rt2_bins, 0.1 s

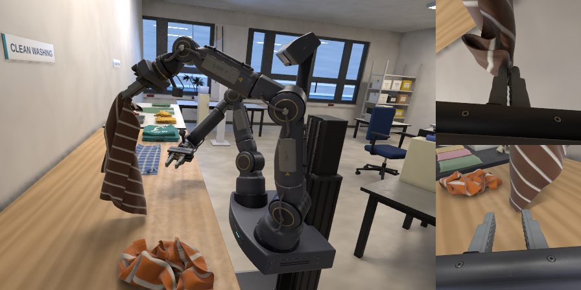R 431 -143 940, 42 88 -21, 90 -43 0, 33. L 571 56 1242, 76 -26 -59, 53 78 34, 3. Base. Camera 455 839 1318, -21 -94 -28, -98 19 7

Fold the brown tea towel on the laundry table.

0 128 129 128 127 127 126 178 129 128 128 117 129 137 255 128 128 128
